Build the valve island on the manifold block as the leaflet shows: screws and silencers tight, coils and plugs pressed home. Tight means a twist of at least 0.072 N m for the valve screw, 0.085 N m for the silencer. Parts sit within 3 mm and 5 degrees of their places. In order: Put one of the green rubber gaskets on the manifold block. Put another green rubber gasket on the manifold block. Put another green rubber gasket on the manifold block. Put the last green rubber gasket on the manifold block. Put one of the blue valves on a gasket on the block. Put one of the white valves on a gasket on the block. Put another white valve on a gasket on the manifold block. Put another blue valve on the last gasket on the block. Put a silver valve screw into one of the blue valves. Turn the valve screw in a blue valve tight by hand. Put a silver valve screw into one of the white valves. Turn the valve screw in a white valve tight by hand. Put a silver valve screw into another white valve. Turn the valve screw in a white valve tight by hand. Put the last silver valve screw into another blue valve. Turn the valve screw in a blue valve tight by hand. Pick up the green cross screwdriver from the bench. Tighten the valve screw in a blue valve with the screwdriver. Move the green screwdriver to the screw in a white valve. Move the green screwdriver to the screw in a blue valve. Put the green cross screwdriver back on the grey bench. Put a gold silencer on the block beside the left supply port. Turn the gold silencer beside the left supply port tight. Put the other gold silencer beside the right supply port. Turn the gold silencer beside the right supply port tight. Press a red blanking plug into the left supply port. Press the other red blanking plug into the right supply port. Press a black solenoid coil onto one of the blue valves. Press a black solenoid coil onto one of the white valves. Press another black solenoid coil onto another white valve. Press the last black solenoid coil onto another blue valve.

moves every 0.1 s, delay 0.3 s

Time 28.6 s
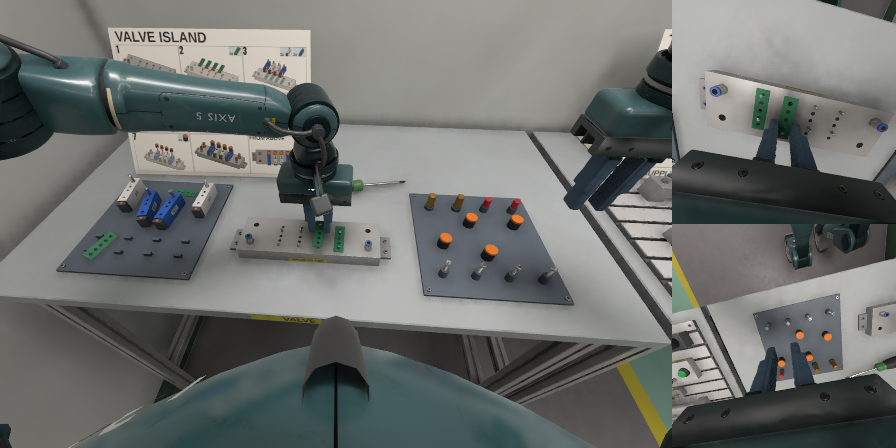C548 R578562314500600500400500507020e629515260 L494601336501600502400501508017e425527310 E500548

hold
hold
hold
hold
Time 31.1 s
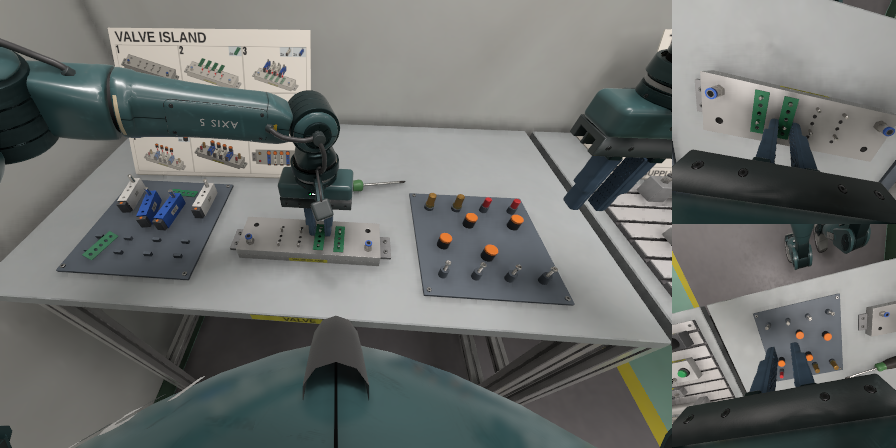C548 R578562314500600500400500507020e629515260 L494603336501600501400501508017e425528310 E500548

L500500500500499499510
L500500500500499499508
L499501500500500500500
L499501500
L499497500500499501504
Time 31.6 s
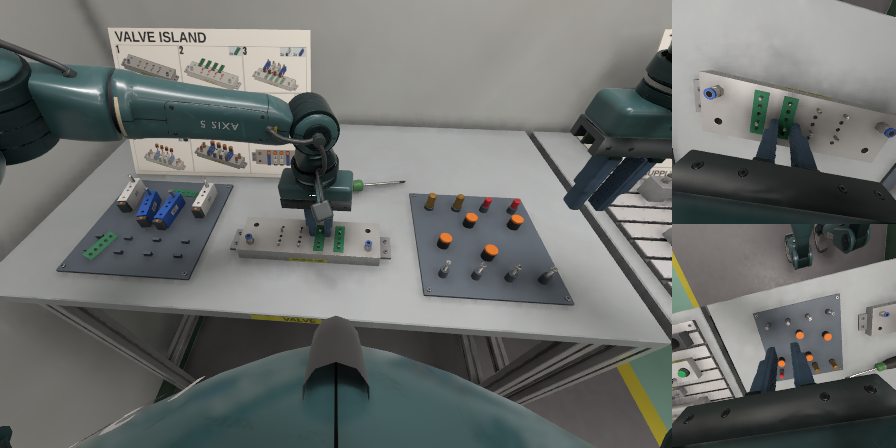C548 R578562314500600500400500507020e629515260 L494603336502600502400501507019e425529310 E500548

L499488500500495500500
L494478502500489500500
L481473508500480500500
L469475513500474500500
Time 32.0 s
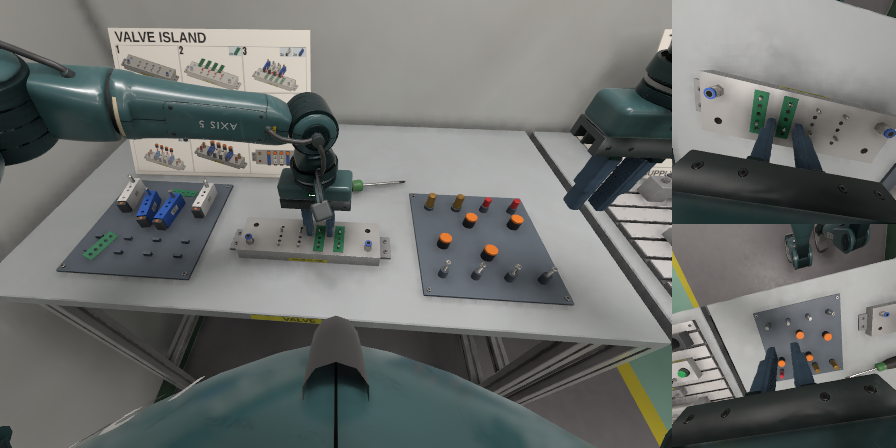C548 R578563314500600500400500507020e629515260 L494603336501600501400501507026e425528310 E500548

L459482517500475500500
L455490518500478500500
L453496519499480500500
L453498520499482500500e477499488
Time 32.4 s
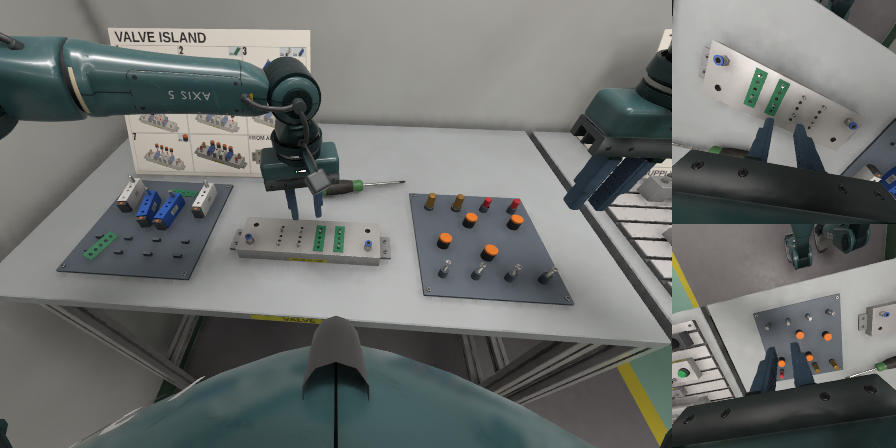C548 R578562314500600500400500507020e629515260 L486593339501600502402501479029e418523307 E500548

L453500520500481500500e480500489
L453500519500479500500e481502489
L453500519500479500500e484502490
L453500520500480501500
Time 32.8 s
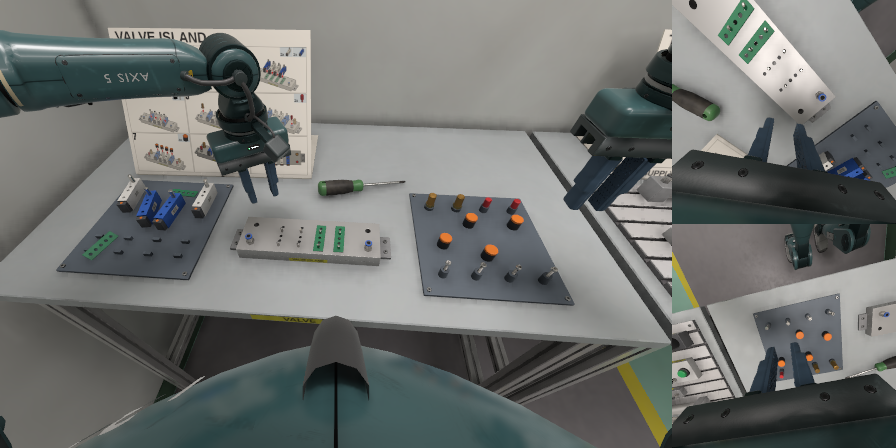C548 R578562314500600500400500507020e629515260 L466590347500600501413501450029e406523301 E500548

L453500520499480501500
L453501519499481500500
L453502519500483500500
L455503519500484500500
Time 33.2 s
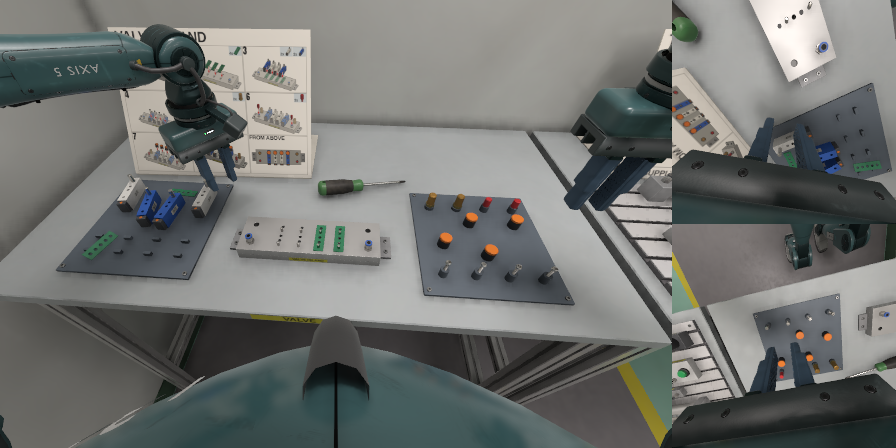C548 R578562314500600500400500507020e629515260 L445589356500600501433501426029e399523297 E500548

L457506518500481500500
L464509515500479500500
L475512511500480500500
L487511506500484501500
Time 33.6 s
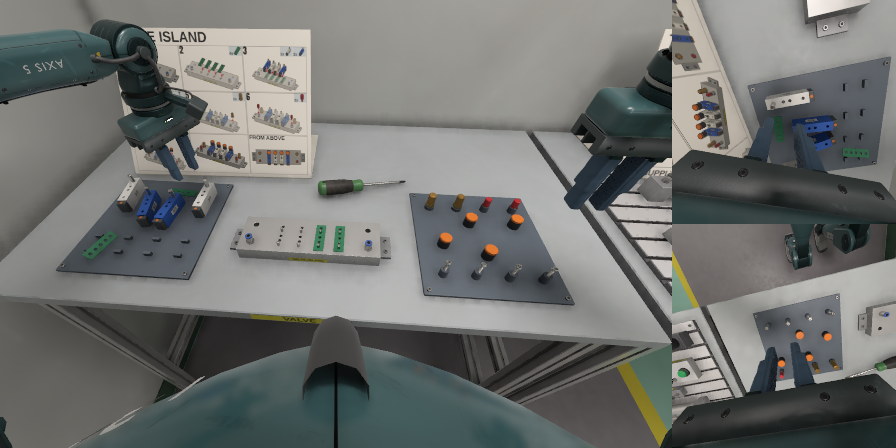C548 R578562314500600500400500507020e629515260 L424590364500600500456500410029e396526295 E500548

L495506503500491501500
hold
hold
L500507500
